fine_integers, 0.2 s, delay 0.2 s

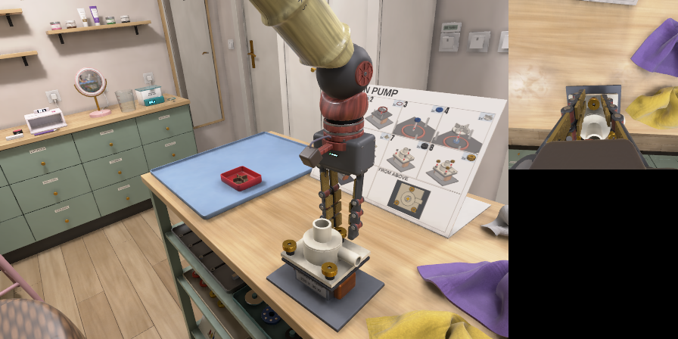R 631 -68 101, 1 0 -100, 4 -100 0, 32. Camera 209 -385 466, 54 73 -42, 77 -63 -11
63129,-6791,10104,-31389,-561,-93,3237

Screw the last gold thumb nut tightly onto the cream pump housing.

63145,-6697,10125,-31282,-2835,-201,1839
